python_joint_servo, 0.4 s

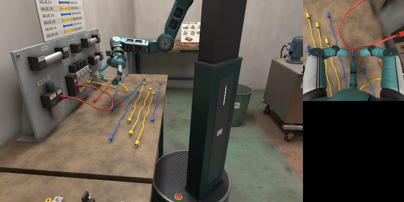R joints -50 15 81 66 -107 53, 201 419 944, -27 55 -79, 96 6 -29, 32, tips 0 -24 136, 21 12 136, -21 12 136. Torso joints 796. Base. Camera -690 864 1290, 71 -56 -42, -62 -78 -2
arm.servo_j([-0.865, 0.266, 1.417, 1.155, -1.861, 0.917])
arm.gripper.move(0.032)
arm.move_thumb(0.000, -0.024, 0.136)
arm.move_index(0.021, 0.012, 0.136)
arm.move_middle(-0.021, 0.012, 0.136)
torso.move(0.796)
base.move(0.000, 0.000, 0.000)

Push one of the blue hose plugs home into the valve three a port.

arm.servo_j([-0.878, 0.286, 1.341, 0.999, -1.930, 0.590])
arm.move_index(0.021, 0.013, 0.137)
arm.move_middle(-0.022, 0.012, 0.137)
